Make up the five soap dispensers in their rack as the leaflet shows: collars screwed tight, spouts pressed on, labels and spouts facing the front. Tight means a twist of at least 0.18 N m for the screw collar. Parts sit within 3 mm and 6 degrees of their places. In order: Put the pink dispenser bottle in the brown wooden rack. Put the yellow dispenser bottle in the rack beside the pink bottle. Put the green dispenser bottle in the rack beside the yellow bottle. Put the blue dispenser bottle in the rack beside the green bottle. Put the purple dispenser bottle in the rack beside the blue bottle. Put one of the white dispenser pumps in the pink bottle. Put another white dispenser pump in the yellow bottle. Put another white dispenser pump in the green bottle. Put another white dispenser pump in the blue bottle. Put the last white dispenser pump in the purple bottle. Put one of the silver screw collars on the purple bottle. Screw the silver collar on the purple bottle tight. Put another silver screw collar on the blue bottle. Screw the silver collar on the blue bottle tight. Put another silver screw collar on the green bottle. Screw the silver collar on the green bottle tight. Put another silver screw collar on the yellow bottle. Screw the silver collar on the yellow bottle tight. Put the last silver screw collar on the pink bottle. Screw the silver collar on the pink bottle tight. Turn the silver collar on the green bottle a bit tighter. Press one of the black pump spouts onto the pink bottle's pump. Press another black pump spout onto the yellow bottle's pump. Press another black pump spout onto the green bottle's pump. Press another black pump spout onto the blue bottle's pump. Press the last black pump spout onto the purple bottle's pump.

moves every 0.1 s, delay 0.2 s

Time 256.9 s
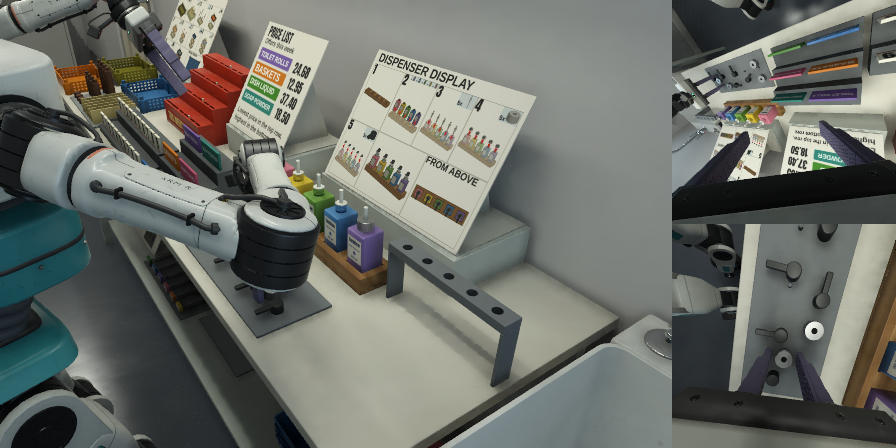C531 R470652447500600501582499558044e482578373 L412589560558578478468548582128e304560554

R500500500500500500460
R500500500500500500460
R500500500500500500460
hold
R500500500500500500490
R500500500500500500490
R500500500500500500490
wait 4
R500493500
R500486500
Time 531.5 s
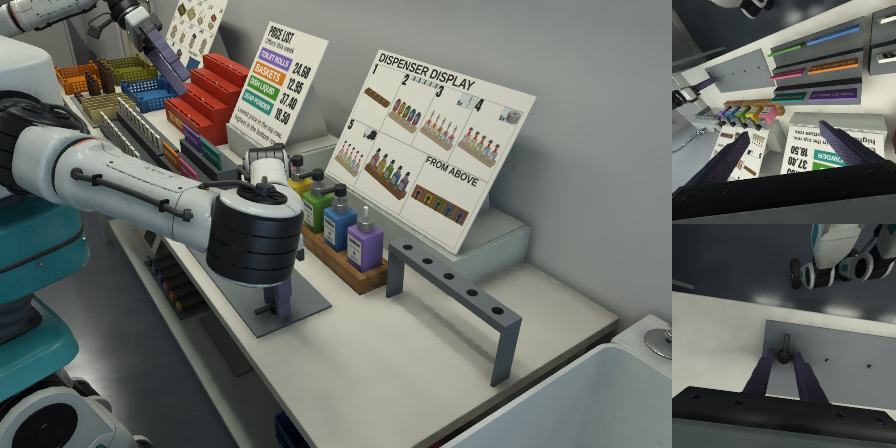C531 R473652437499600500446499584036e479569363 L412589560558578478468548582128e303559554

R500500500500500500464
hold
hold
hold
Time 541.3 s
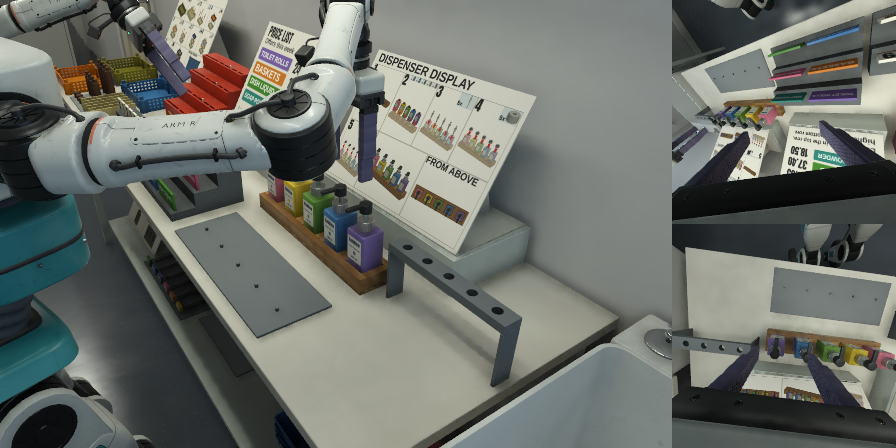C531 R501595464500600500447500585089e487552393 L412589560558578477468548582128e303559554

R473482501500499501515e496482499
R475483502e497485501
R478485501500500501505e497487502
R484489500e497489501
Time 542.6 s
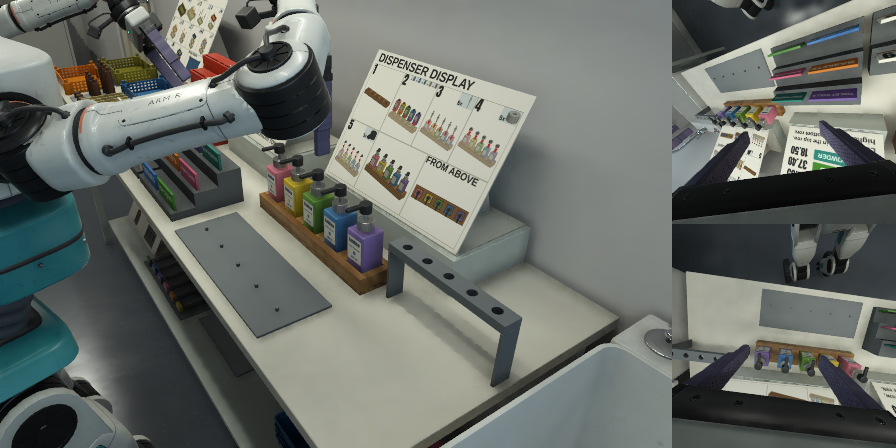C531 R485585464500600500446500584125e485542393 L412589560558578478468548582128e303559554

R520515499500498500478
R522517499500498500500
R523518498500497500485
R524519498500497500500
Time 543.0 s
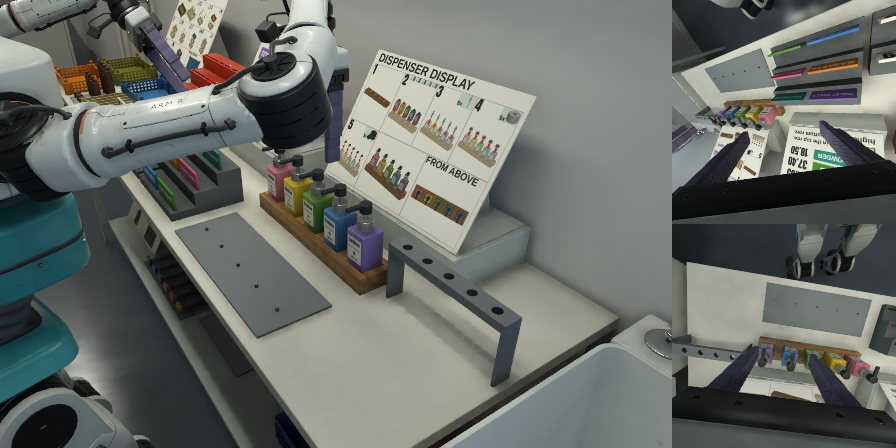C531 R493591464499600500444499583092e486545392 L412589560558578478468548582128e303559554

R524519498500497500485
R525518498500497500500
R524518499500498499487
R521520499500498499500
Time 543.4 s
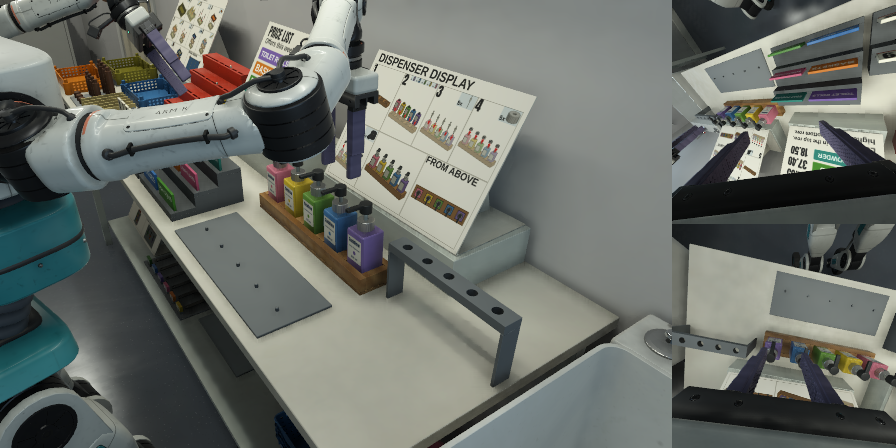C531 R505600463498600500440499580051e486549392 L412589560558578478468548582128e303559554

R518522499501498500500
R512525499
R506528499500499499500
R502527500e500505497
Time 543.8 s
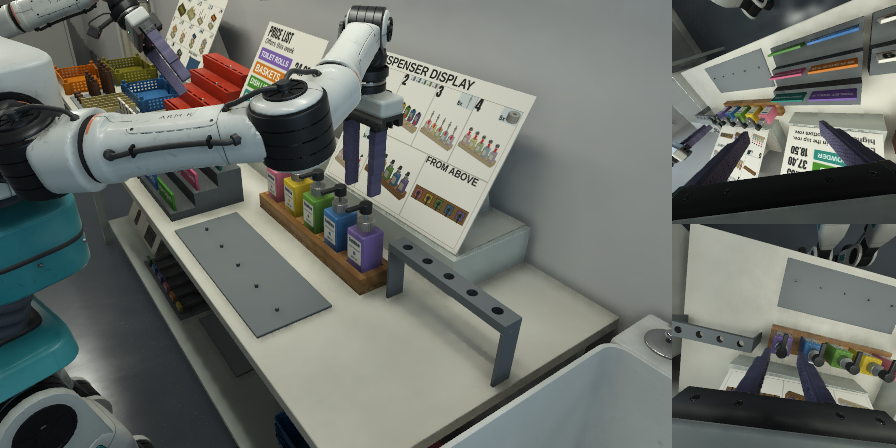C531 R511609462498600500438499578048e487552392 L412589560558578478468548582128e303559554

R500524500500500500503
R500516500
R500511500
R500505500500500499496
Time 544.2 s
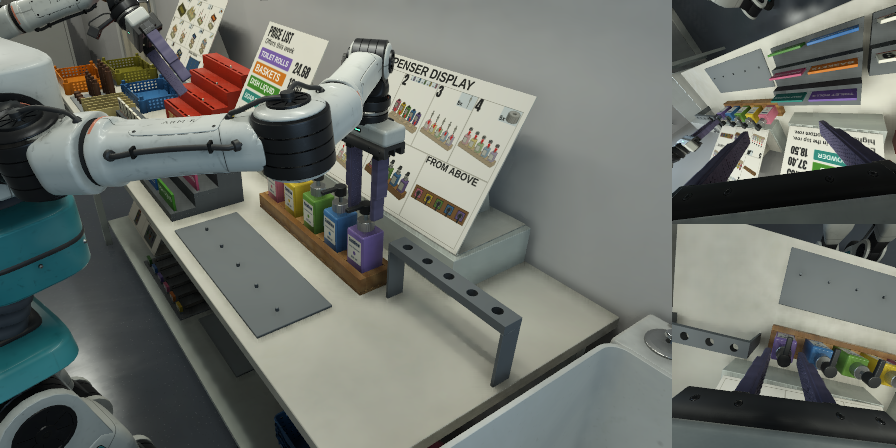C531 R512619462498600500437499578050e487555391 L412589560558578478467548582128e303560554

hold
hold
R500500500501500500505
hold
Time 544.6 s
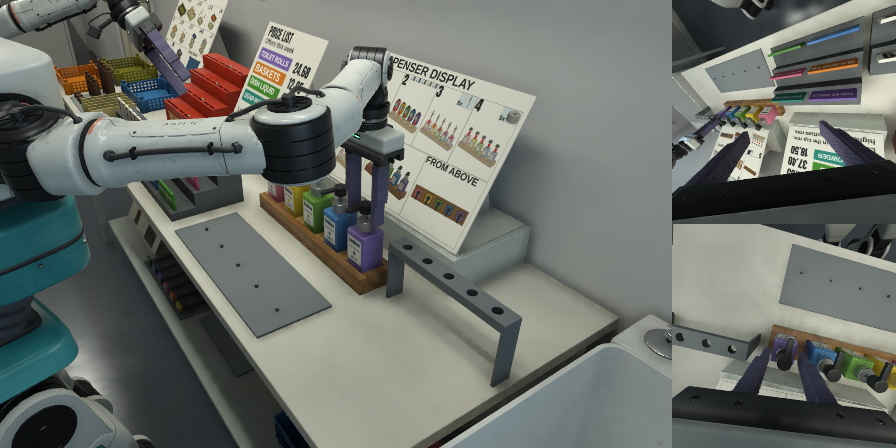C531 R512621462499600500437500578046e487555391 L412589560558578478468548582128e303560554

hold
hold
R500501501
R500503501
R500505501
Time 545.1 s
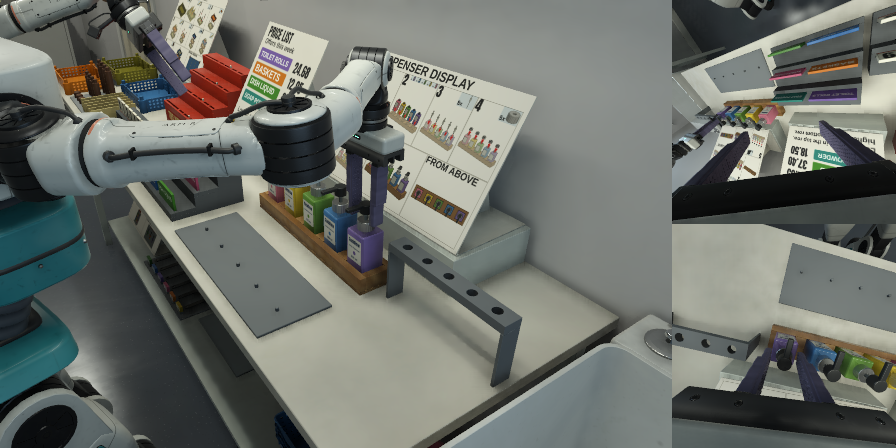C531 R512621462499600501437499578046e487556391 L412589560558578478468548582128e303560554

R500506501
R501505501499500500500
R501505501
R500504500
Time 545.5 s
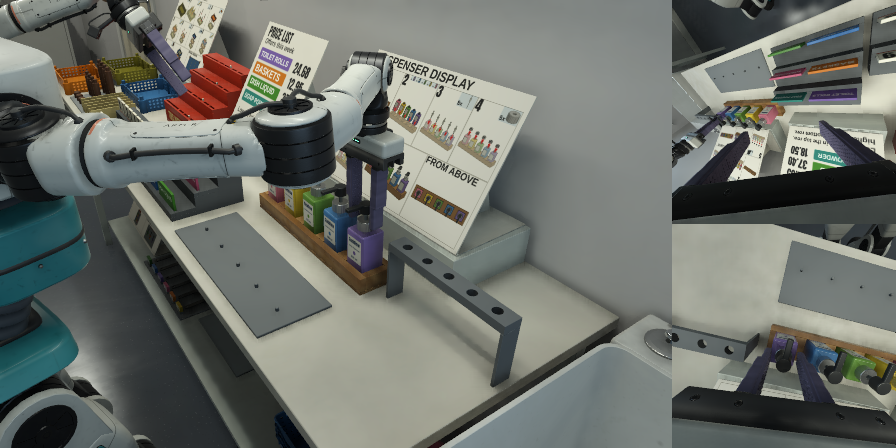C531 R512623463499600500438499578046e487556391 L412589560558578478468548582128e303560554

hold
R500501500
hold
hold
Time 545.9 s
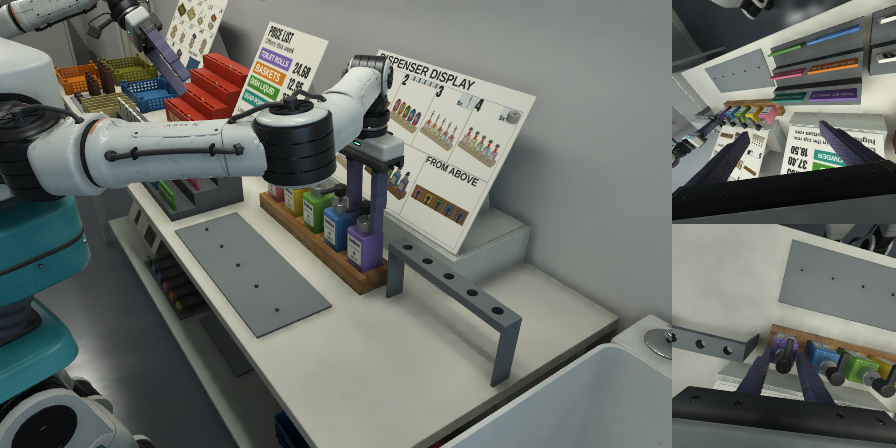C531 R512624463499600500437500578046e487557392 L412589560558578478468548582128e303560554

R500500500500500500460
R500499500500500500460
R500499500500500500460
R500500500500500500462
hold
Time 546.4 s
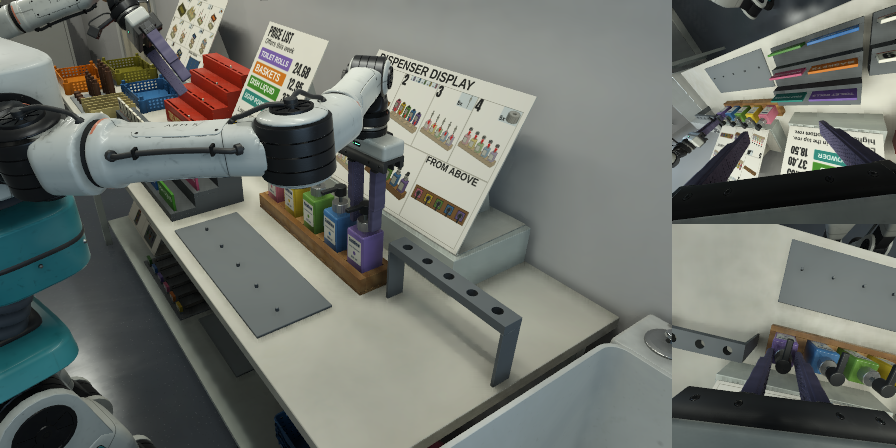C531 R512624463499600500438500578030e487557392 L412589560558578478468548582128e303560554

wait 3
R500500500500501500500
R500500500500502500500
R500500500500503500500
R500500500500503500500
R500500500500503500500
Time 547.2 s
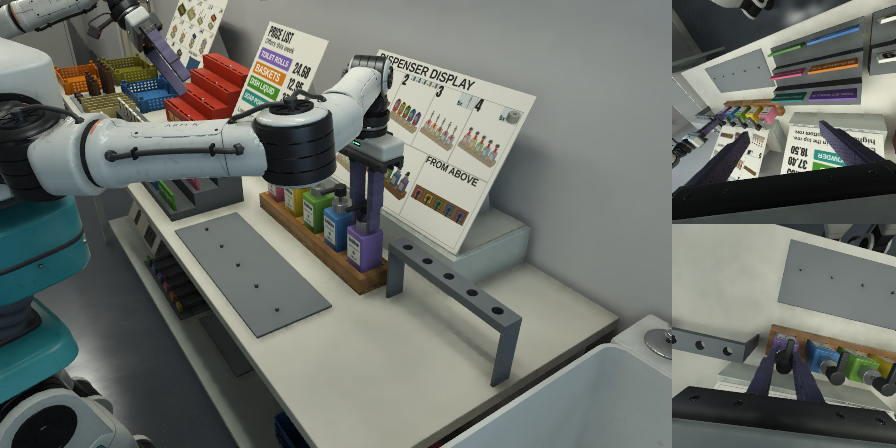C531 R512624463499600500440500580030e487557392 L412589560558578478468548582128e303560554

R500500500500503500500
R499500500500504500500
R500500500500499500500
hold
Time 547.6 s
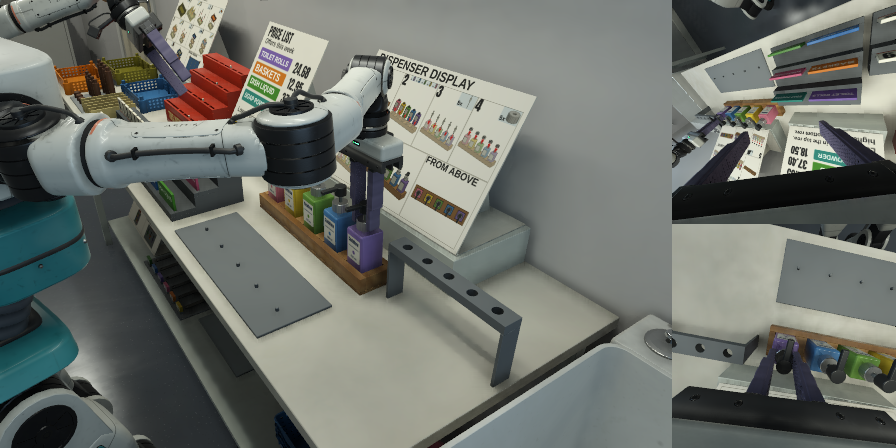C531 R512624463499600500442500582030e487557392 L412589560558578478468548582128e303560554

hold
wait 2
R500500500500501500500
R500500500500502500500
hold
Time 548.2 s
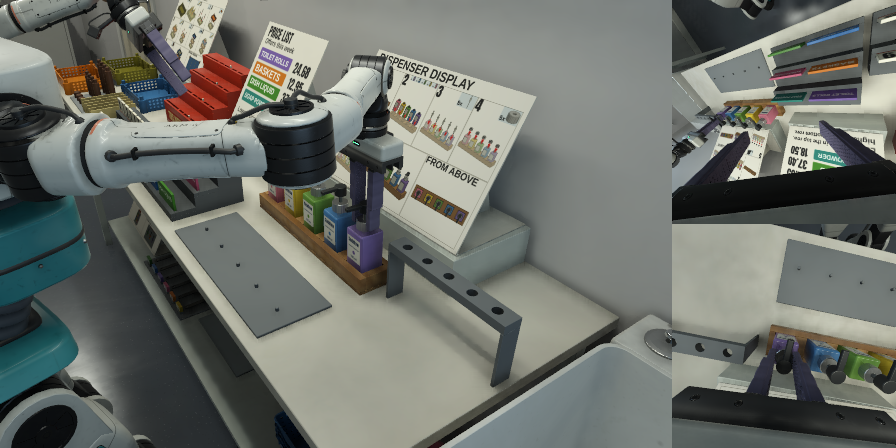C531 R512624463499600500441500581030e487557392 L412589560558578478468548582128e303560554

hold
hold
R500500500500501500500
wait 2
R500500500500499500500
R500500500500497500500
R500500500500497500500
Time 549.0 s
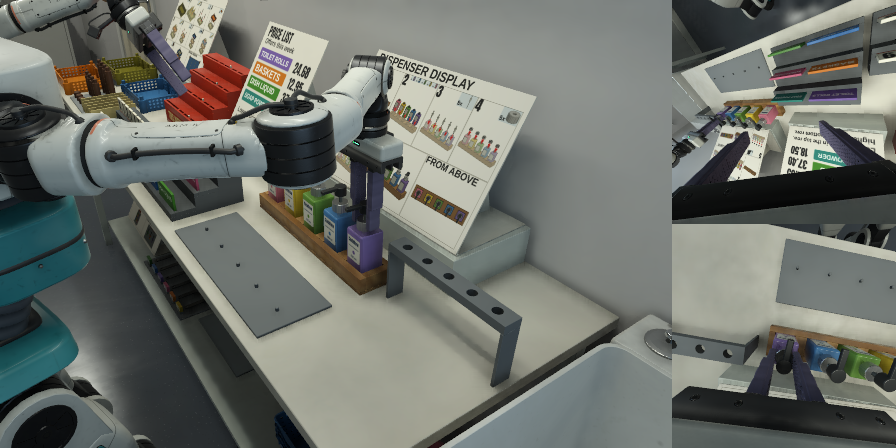C531 R512624463499600500442500581030e487557392 L412589560558578478468548582128e303560554

hold
hold
R500500500500500500516
hold
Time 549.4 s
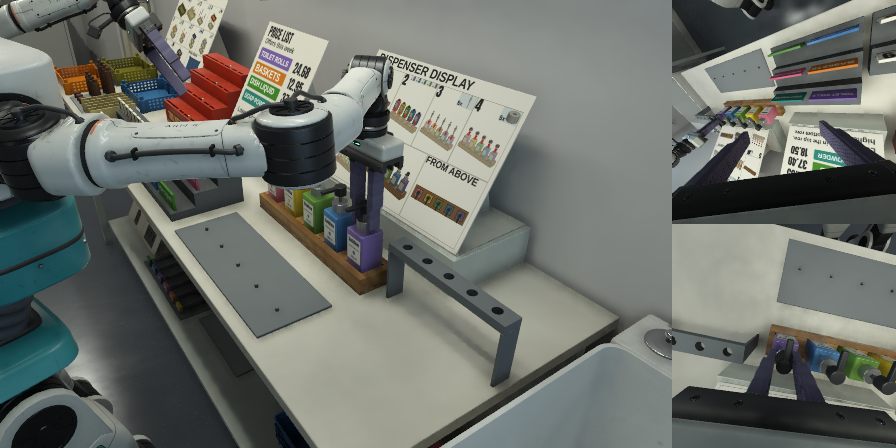C531 R512624463499600500440499580030e487557392 L412589560558578478468548582128e303560554

hold
hold
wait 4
R500494500
R500488500
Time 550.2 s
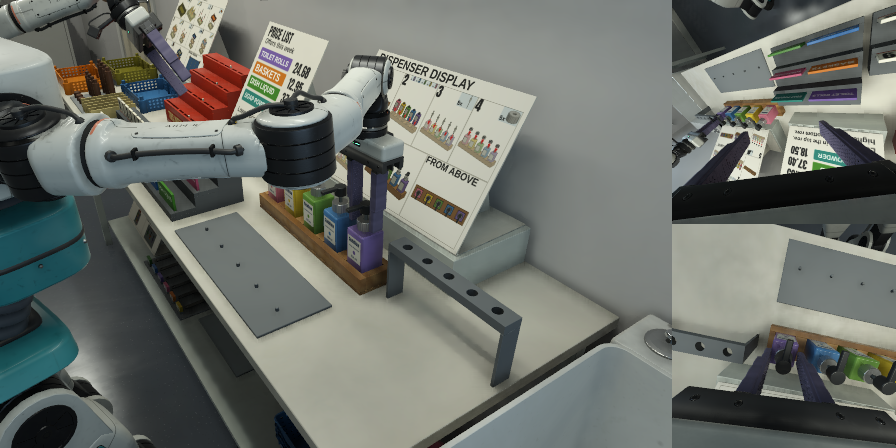C531 R512624463499600500440500580046e487557392 L412589560558578478468548582128e303560554

R500480500
R500475500
R500471500
R499470501499500500507
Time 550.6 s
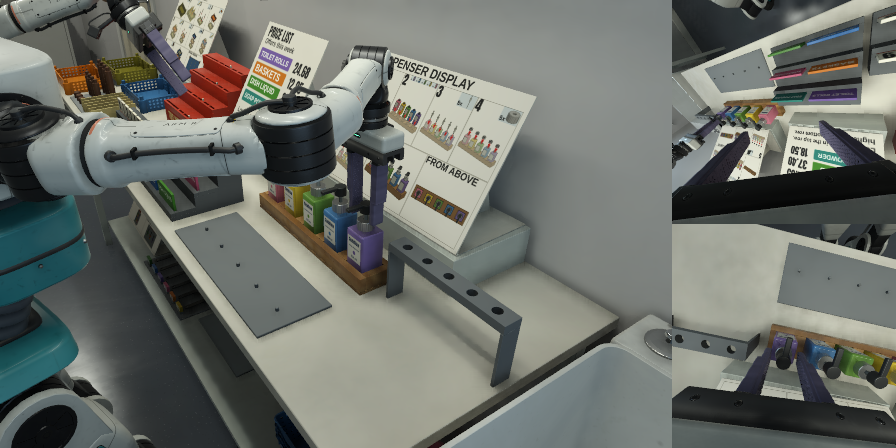C531 R512617463499600500440499580046e487554392 L412589560558578478468548582128e303560554

R496470500
R492472499500501500525
R484475497
R478478496500500500520
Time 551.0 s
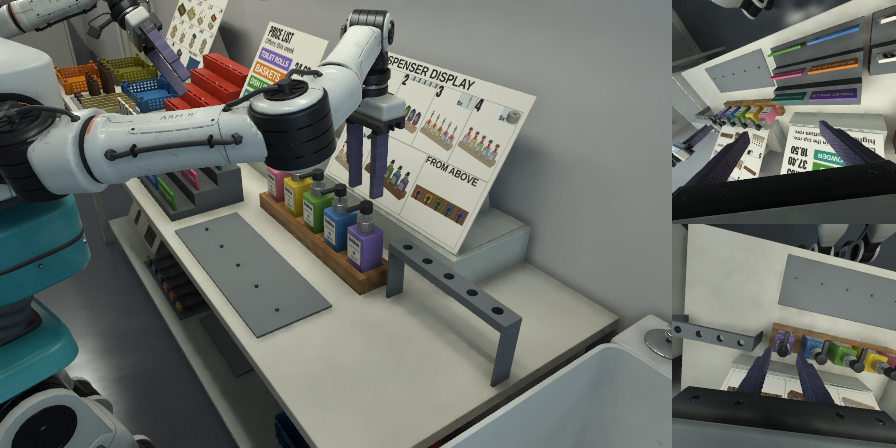C531 R511604463499600500440500580058e487550393 L412589560558578478468548582128e303560554

R476481495500501500500
R476481495500501501519e497491494
R476481496
R476481497499501500514
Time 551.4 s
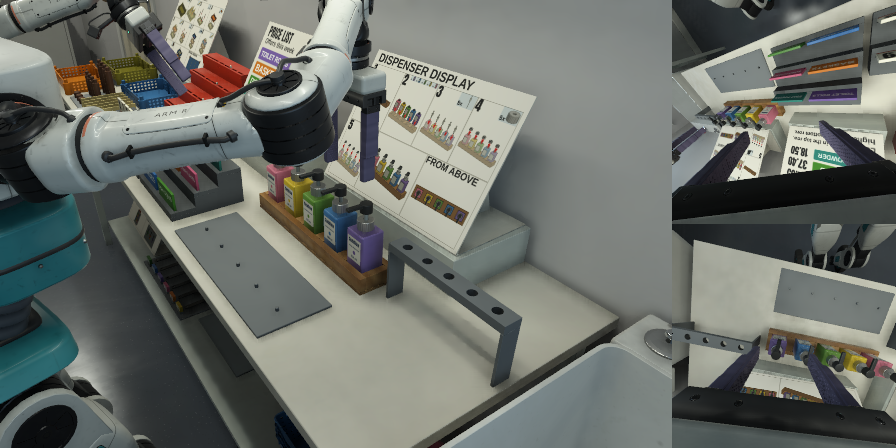C531 R501594461500600500441500581099e486547389 L412589560558578477468548582128e303560554

R477483497
R480485497500500501506
R486490497500500501500
R492494499
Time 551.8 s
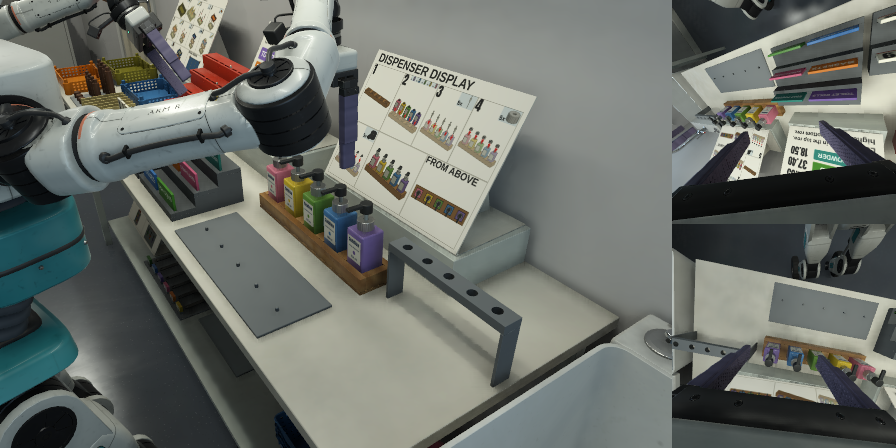C531 R491586460500600500442500581128e485544389 L412589560558578478468548582128e303560554

R496497500
R498499500
hold
hold
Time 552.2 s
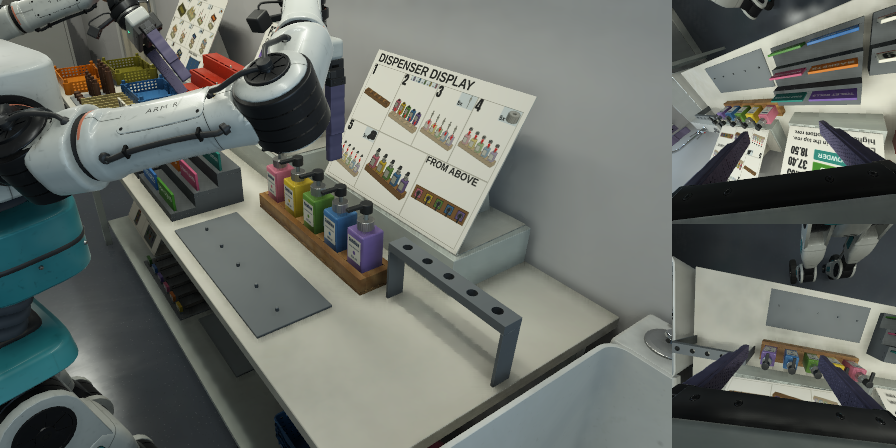C531 R488584459500600500442500581128e485543389 L412589560558578478468548582128e303560554

hold
hold
hold
hold
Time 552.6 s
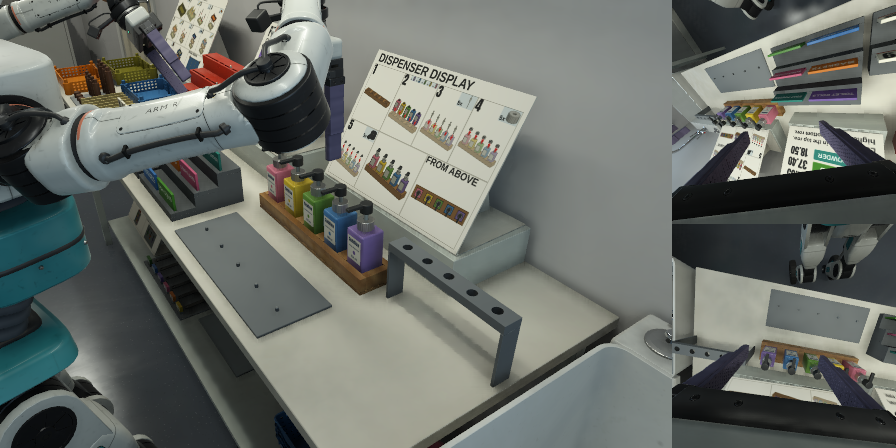C531 R488584459500600500442500581128e485543389 L412589560558578478468548582128e303560554

hold
hold
hold
hold
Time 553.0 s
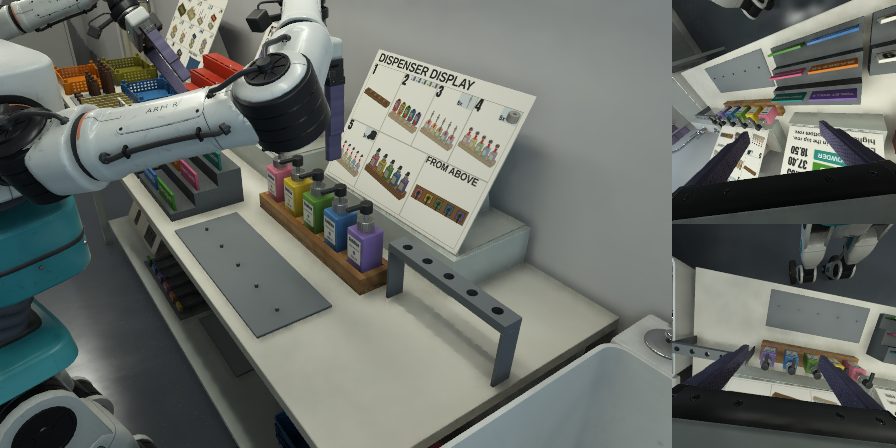C531 R488584459499600500442500581128e485543389 L412589560558578478468548582128e303560554

done
